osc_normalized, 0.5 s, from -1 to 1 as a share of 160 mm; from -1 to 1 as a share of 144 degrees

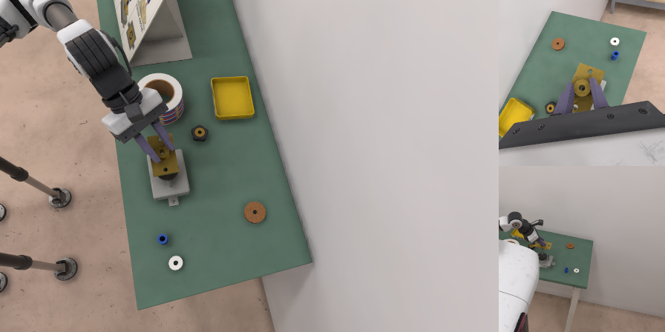R 662 -106 166, 34 -53 -78, -84 -54 0, 30. Camera 683 -390 805, 22 31 -92, 96 -25 15

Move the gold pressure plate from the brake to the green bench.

[-0.001, 0.001, 0.010, 0.000, 0.000, 0.000, 0.68]
